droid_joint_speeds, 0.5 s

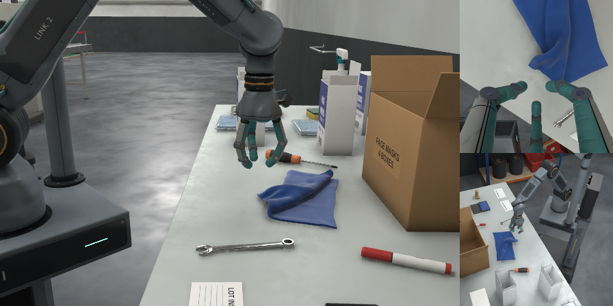R joints -64 30 99 -16 59 78, 275 449 101, 0 0 -100, 87 -50 0, 36, tips 0 -26 147, 23 13 147, -22 13 147. Torso joints 537. Camera 850 -160 380, -70 65 -30, 68 74 0

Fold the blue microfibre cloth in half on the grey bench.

[-0.08, 0.00, 0.05, -0.14, -0.09, 0.05, 0.83, 0.000, 0.012, -0.001, -0.011, -0.006, -0.002, 0.012, -0.007, -0.002, 0.000]
